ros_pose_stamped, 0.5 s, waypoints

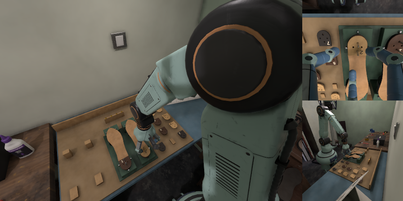R 322 31 100, 0 0 -100, 50 87 0, 62, tips 0 -39 147, 34 19 147, -34 19 146. Base. Camera 42 167 676, 63 -38 -68, -52 -86 0
pose: {position: {x: 0.3224, y: 0.0314, z: 0.1004}, orientation: {x: -0.258, y: -0.966, z: -0.002, w: 0.002}}
gripper: {position: 0.0617}
thumb: {thumb_x: 0.0000, thumb_y: -0.0390, thumb_z: 0.1467}
index: {index_x: 0.0336, index_y: 0.0193, index_z: 0.1465}
middle: {middle_x: -0.0337, middle_y: 0.0194, middle_z: 0.1462}
base: {forward: 0.0000, left: 0.0000, turn_left: 0.000}

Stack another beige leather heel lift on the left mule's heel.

pose: {position: {x: 0.4779, y: -0.0824, z: 0.0992}, orientation: {x: -0.285, y: -0.958, z: -0.004, w: 0.002}}
thumb: {thumb_x: 0.0000, thumb_y: -0.0392, thumb_z: 0.1468}
index: {index_x: 0.0335, index_y: 0.0199, index_z: 0.1466}
middle: {middle_x: -0.0335, middle_y: 0.0192, middle_z: 0.1462}
